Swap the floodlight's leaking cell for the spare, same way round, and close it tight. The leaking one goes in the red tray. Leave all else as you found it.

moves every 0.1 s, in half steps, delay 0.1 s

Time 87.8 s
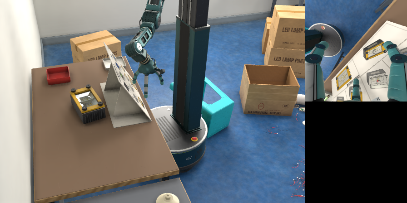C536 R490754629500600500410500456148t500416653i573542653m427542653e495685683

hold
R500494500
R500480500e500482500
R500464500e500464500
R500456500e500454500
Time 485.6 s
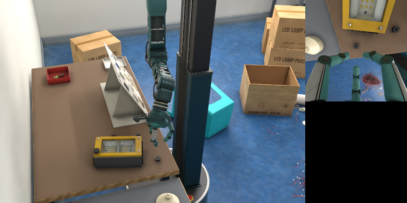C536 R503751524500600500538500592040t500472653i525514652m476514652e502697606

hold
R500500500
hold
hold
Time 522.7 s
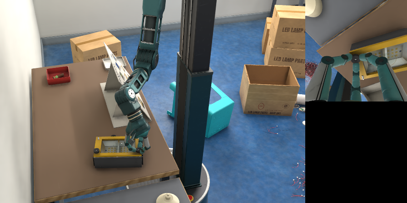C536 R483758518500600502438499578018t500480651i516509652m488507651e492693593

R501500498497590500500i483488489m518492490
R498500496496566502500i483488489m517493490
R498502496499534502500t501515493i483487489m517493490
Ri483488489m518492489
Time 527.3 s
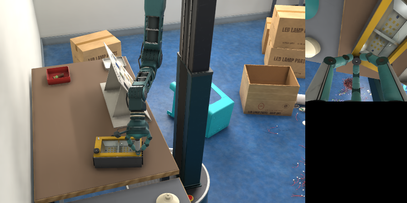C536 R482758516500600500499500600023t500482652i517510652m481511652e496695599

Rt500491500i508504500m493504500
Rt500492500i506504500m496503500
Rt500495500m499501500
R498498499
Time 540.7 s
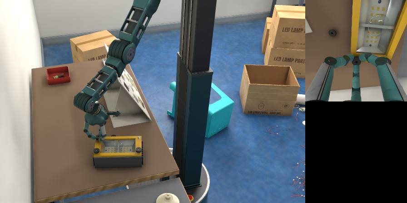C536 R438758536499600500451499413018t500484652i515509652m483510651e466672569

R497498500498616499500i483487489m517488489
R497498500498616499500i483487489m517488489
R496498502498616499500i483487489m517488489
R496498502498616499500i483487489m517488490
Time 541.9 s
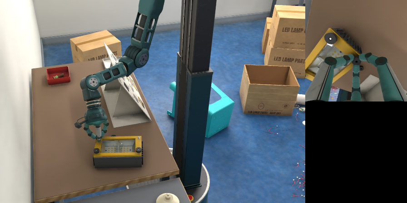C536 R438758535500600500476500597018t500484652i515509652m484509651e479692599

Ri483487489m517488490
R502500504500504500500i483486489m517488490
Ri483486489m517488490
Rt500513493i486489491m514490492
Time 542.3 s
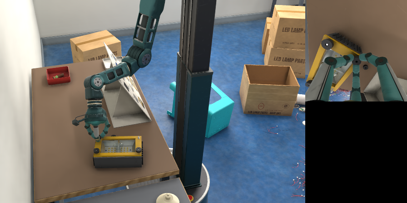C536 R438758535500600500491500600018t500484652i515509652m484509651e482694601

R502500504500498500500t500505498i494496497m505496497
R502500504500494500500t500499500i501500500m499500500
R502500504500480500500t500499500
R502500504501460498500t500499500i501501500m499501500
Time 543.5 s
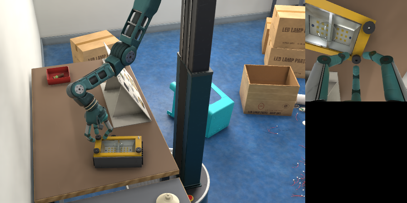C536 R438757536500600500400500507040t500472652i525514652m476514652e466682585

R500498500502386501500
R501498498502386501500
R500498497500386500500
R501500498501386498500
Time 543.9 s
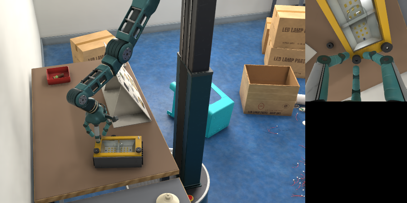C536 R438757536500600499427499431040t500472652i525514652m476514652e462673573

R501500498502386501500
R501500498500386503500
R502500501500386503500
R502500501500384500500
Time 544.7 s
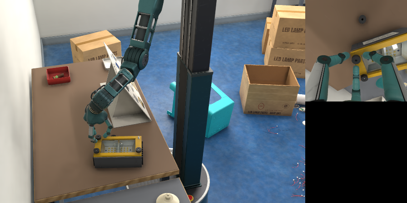C536 R438757536501600500574499433040t500472652i525514652m476514652e479685580

R502500501499386502500
R502500501499384502500
R502500501499386502500
R500502500497388500500
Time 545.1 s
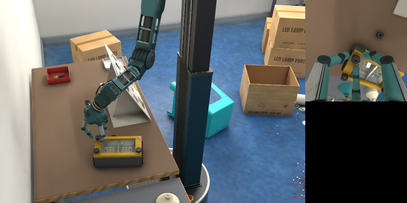C536 R438757536500600501600500510040t500472652i525514652m476514652e486693594

R500504500497402500500
R498506499497422500500
R498504499497456500500
R500502500498482499500
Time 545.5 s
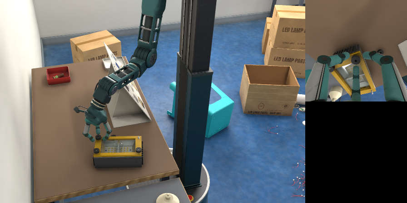C536 R438758536500600500574500567040t500472652i525514652m476514652e488695602

R502500501500496500500
R500500500
hold
Rt500501500i498499500m502499500
Rt500504500i496498500m504498500
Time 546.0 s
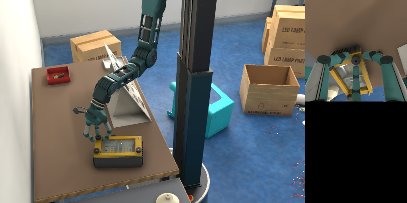C536 R438758536500600500571500570040t500472652i525514652m476514652e488695602

Ri496498500m504498500
Rt500504500i496498500m504498500
Rt500504500i496497500m504498500
Rt500504500i496497500m504498500
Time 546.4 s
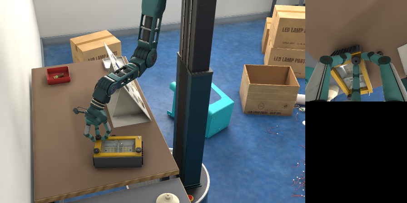C536 R438758536500600500571500570030t500476652i521512652m480511652e488695602

Rt500504500i496497500m504497500
Rt500504500i496497500m504497500
R500500500500502500500t500502500i495497500m501500500
R500500500500518500500t500502499i496498498m505497498
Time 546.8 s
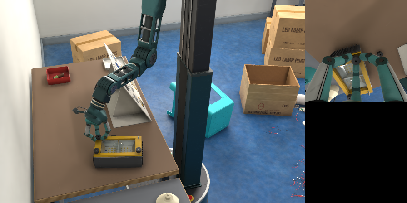C536 R438758536500600500572500570022t500480653i517510653m483510653e488695602

R500500500501538498500t500508496i489493493m513493493
R502500501501566498500t500511495i486492491m516491491
R500498500500590500500
R500498500500606500500t500511495
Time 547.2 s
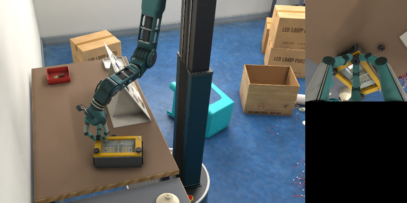C536 R438758536501600500591499541019t500481652i515508652m485509652e488695600

R500498500500612500500t500512494i485491491m516490490
R500498500500614500500t500514493i483490490m518489489
R500498500502614501500i482490489m520488488
R500498500503616500500t500514493
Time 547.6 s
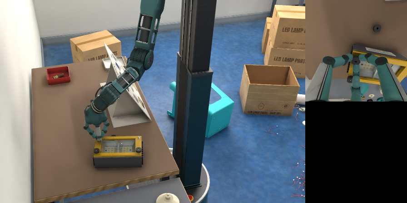C536 R438758536500600499593499463018t500482651i515508652m485509652e485691590

R500498500501614498500
R500498500501614498500m519488488
R499498502501614498500
R499498502501616498500
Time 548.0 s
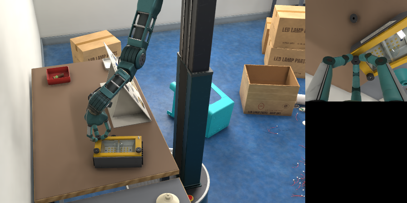C536 R438758536500600500536500407018t500482651i515508652m485509652e477682576

R500498503500614500500
R500498503500614500500
R500498503501614498500
R500498503501616498500
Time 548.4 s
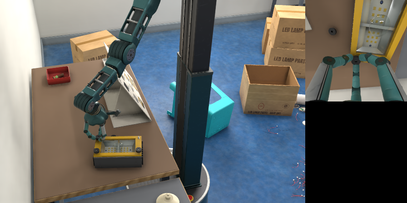C536 R438758536500600500455499411018t500482651i515509652m485509652e466672569

R500498503500616500500
R500498503498614499500
R500498503498614499500
R500498503500616500500
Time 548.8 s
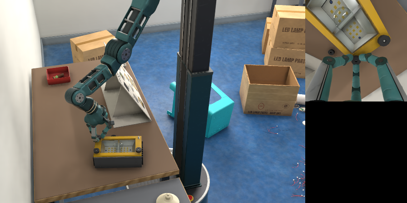C536 R438758536500600500404500472018t500482651i515509652m485509652e462674575

R502498501499616502500
R502498501499614502500
R503498503499614502500
R503500503499616502500
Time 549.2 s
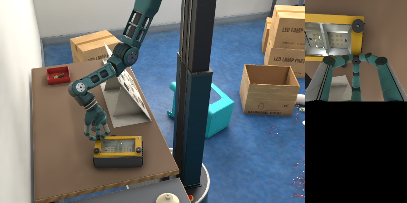C536 R438758536501600501414500552018t500482651i515509652m485509652e468685588

R503500503497616503500
R503500503497602503500
R502500501499584502500
R502500501499554502500
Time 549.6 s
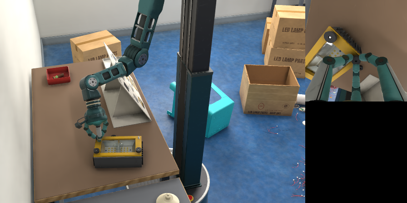C536 R438758536501600500475500597018t500482651i515509652m485508652e479692598

hold
hold
Rt500512494i483490490m517490490
R502500501500494503500t500506498i492495496m508495496
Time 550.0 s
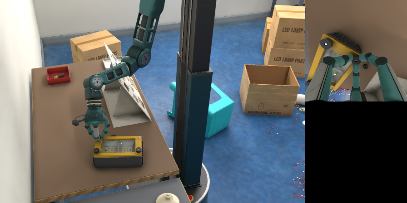C536 R438758536501600500491500600018t500482651i515509652m485509652e482694601

R502500501500476503500t500499500i500500501m500500501
R502498501499456502500t500499500i501500500m499501500
R502498501500426500500t500498500i501500500m499501500
R500496500500402500500i501500499m498501499
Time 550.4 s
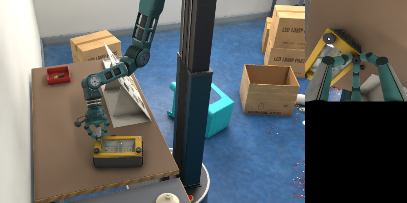C536 R438758536501600500469500595023t500480652i518510653m484509652e480693599

R498496499499388502500t500497500i502501499m497502500
R498498499500386500500t500493500i506503499m493504500
R498498499500386500500i507504499m493504500
R498498499500386500500i504503500m495503500
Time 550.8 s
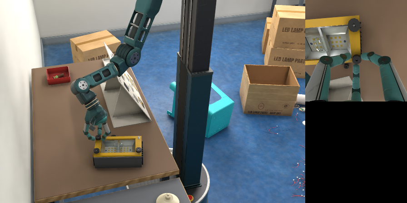C536 R438757536500600500410500544033t500475652i522513652m479512652e470687591

R498498499500386500500
R498498499501386498500t500499501i500500501
R500498500503386500500
R501498498502384501500
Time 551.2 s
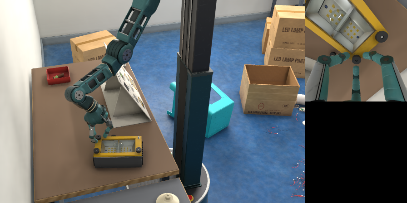C536 R438757536500600500406500465040t500472652i525514652m476514652e462676578

R501500498500386500500
R501500498500386500500
R500500500499386502500
R502500501499384502500
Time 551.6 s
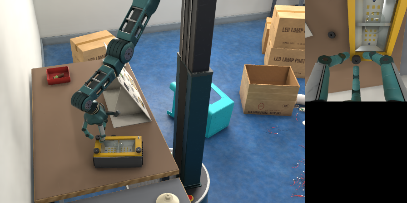C536 R438757536501600500463500407040t500472653i525514653m476514652e464671569

R500500500500386503500
R501500498500386503500
R501500498499386502500
R502500501500386500500
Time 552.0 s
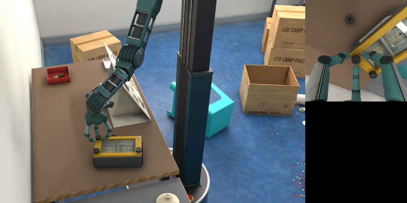C536 R438757536501600500543499410040t500472653i525514653m476514652e475680574

R502502501499386502500
R502502501499384502500
R502500501499384502500
R500500500499386502500
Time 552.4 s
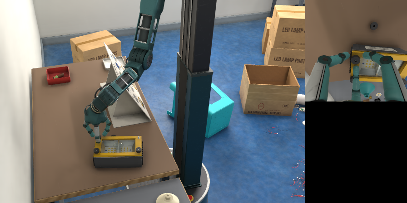C536 R438757536501600500596499471040t500472653i525514653m476514652e484690587

R500502500497386500500
R500502500497390500500
R500502500497404500500
R500504500497426500500
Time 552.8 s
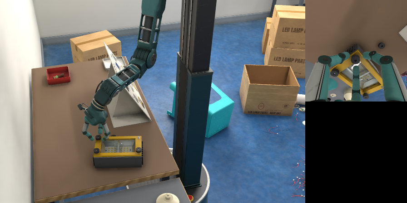C536 R438757536500600501587500549040t500472653i525514653m476514652e488694599

R498504499497458500500
hold
R500500500500498500500
hold
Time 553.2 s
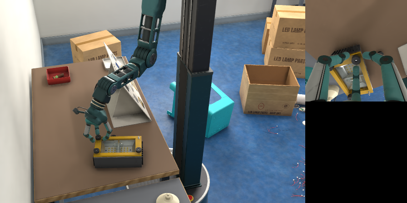C536 R438758536500600500572500570040t500472653i525514653m476514652e488695602

Rt500504500i497498500m502499501
Rt500506500i495497500m504498501
Rt500506500m504498500
Rt500506500i495497500m505497500
Rt500506500i495497500m505497500
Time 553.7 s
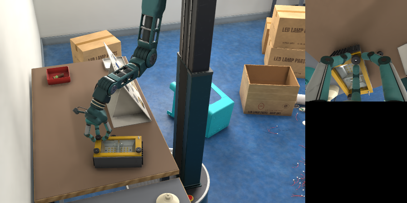C536 R438758536500600500572500570031t500477653i521512653m479512653e488695602

Rt500506500i495497500m505497500
Rt500500499i495497500m505497500
Ri499500500m505497500
Rt500509497i492495496m508495496
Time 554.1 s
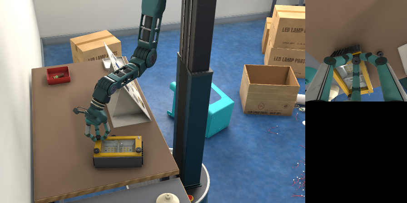C536 R438758536500600500572500570022t500480653i517510654m484509654e488695602

Rt500516494i485491491m514492491
R500502500500502500500i485491491m514492491
R502500501500520500500t500515493i484490491m515491491
R502500501500540500500t500514494i485491492m514492492
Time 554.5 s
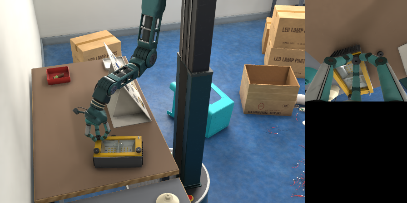C536 R438758536500600500573500568019t500482653i516509652m485509652e488695602

R502500501501568498500i485491491m515491491
R502498501501592498500t500517492i482489489m518489489
R502498501501606498500t500519491i480488488m519488488
R502500501502612501500
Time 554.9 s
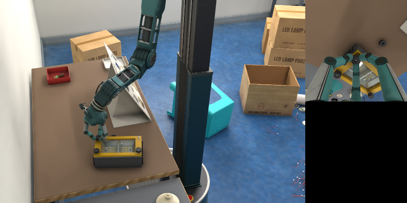C536 R438758536501600500598499522018t500482653i515509652m485509652e488694598

R502498501502616501500t500518491m519488488
R502498501503616500500i480488488m519488488
R502500501501616498500
R502498501501614498500
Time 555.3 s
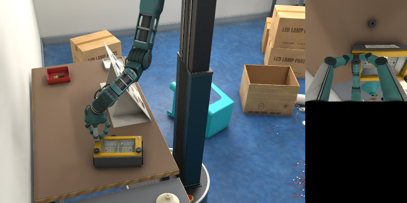C536 R438758536500600499582500443018t500483653i515509652m485509652e483689586

R502498501501614498500
R502498501501614498500
R502498501501614498500
R502498501501614498500
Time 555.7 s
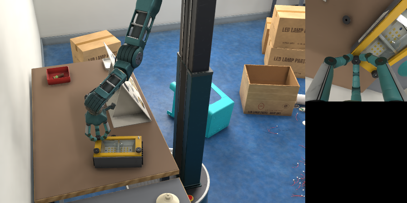C536 R438758536500600499513499401018t500483653i515509652m485509652e474679573

R502498501501614498500
R502498501500614500500
R502498501500614500500
R502500501498616499500
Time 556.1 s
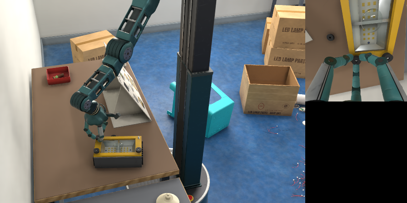C536 R438758536499600500436500423018t500483653i515509652m485509652e463670569

R502500501498616499500
R502500501498614499500
R502500501500614500500
R502500501500614500500
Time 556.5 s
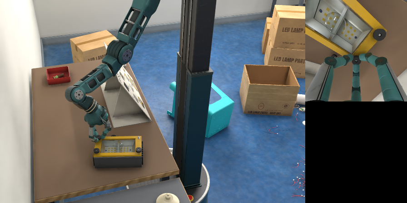C536 R438758536500600500400500495018t500483653i516509652m485509652e463677579

R502500501499614502500
R500500503499616502500
R500500503499616502500
R500500503499614502500
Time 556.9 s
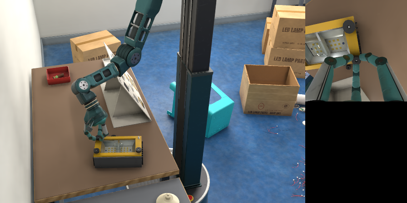C536 R438758536501600501429500570018t500483653i516509652m485509652e471687591

R503500503499600502500
R503502503499582502500
R502502501499550502500
R502500501500520503500
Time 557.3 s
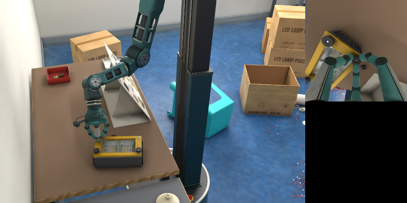C536 R438758536501600500487500599018t500483653i516509652m485509652e481693600

R503500503500504503500
hold
Rt500514493i482489489m517490490
R500500503502498501500t500506497i492495496m507496496
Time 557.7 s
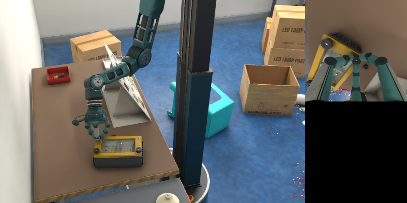C536 R438758536501600500491501600018t500483653i516509652m485509652e482694601

R500500503502494501500t500499500i500500501m499500500
R502500501502480501500t500499500i501500500
R502500501499462502500t500499500i501501500m499501500
R500500503500432500500t500499500i501501499m498501500
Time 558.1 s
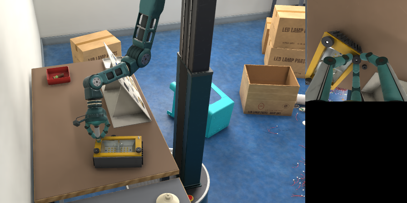C536 R438758536501600500482500598022t500481653i518510653m484509652e481693600

R499496502500404500500t500496499i503501499m496502500
R498496499500390500500t500490499i507504499m492504500
R497498497500388500500t500492499
R498498499500386500500t500496500i504502500
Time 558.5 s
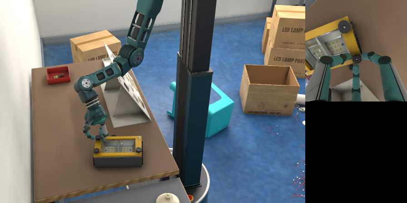C536 R438758536500600500424500565035t500473652i523513652m479512652e473689594

R498498499500386500500i501500500
R498498499500386500500
R500498500500386500500
R500498500501386498500
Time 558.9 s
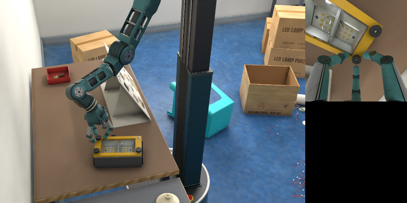C536 R438757536500600499401500488040t500472652i525514652m476514652e464680582

R501498498503386500500
R500498497502386501500
R501500498500386500500
R501500498500386500500
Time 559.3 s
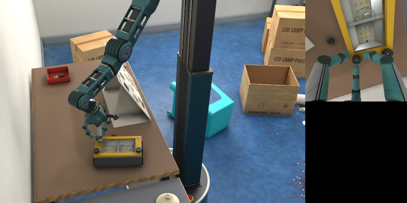C536 R438757536500600500441500419040t500472652i525514652m476514652e462671570

R502500501499386502500
R500500500499384502500
R502500501499386502500
R501500498499386502500
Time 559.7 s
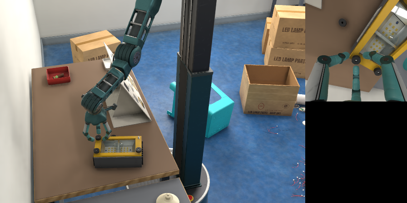C536 R438757536501600500520499402040t500472652i525514652m476514652e471677572

R500502500499386502500
R500502500499384502500
R502500501499386502500
R502500501499386502500
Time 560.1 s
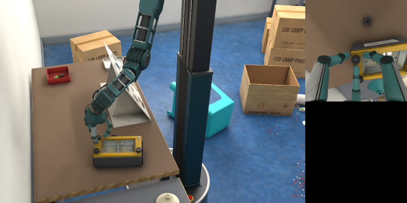C536 R438757536501600500585499448040t500472652i525514652m476514652e481687583

R502500501499386502500
R502502501497386500500
R500502500497386500500
R498502499497400500500
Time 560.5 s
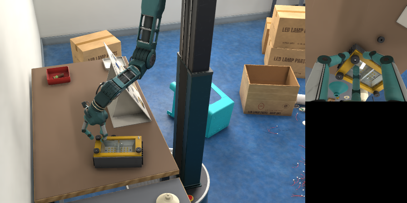C536 R438757536501600501596499528040t500472652i525514652m476514652e487694596

R498504499497420500500
R498504499497452500500
hold
hold
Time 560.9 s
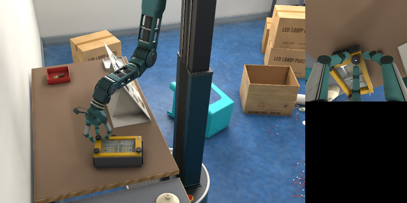C536 R438758536500600500572500569040t500472652i525514652m476514652e488695602

hold
R502500501500500500500
Rt500501500i499499500m501499500
R500500500t500505500i496498500m504498500
hold
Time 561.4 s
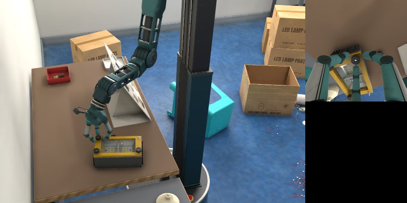C536 R438758536500600500572500570040t500472652i525514652m476514652e489695602

Rt500505500i496498500m504498500
Rt500505500i496498500m504498500
Rt500505500i496498500m504498500
Rt500505500i496498500m504497500
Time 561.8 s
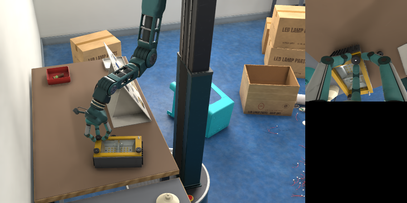C536 R438758536500600500572500570028t500478652i520512652m480511652e488695602

Rt500499500i496498500m504497500
Ri496498500m505497500
Rt500504499i497499499m503498499
Rt500511496i490494494m510494494
